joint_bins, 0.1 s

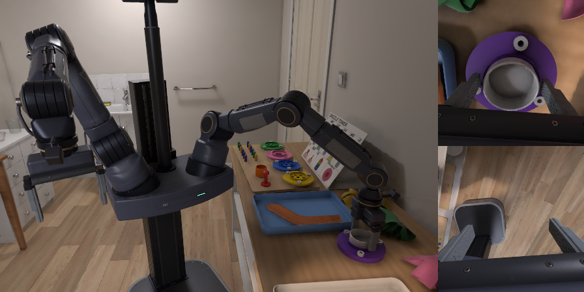R joints 3 9 -8 96 -19 73 -5, 410 -344 1098, 0 0 -100, 0 -100 0, 110. L joints 9 66 -40 59 22 54 29, 568 448 804, 0 0 -100, 92 -40 0, 89. Torso joints 549. Base. Camera 1014 -330 1410, -82 46 -34, 50 87 -3

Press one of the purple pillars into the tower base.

128 128 128 128 128 128 128 255 126 124 127 131 127 129 128 205 128 128 128 128
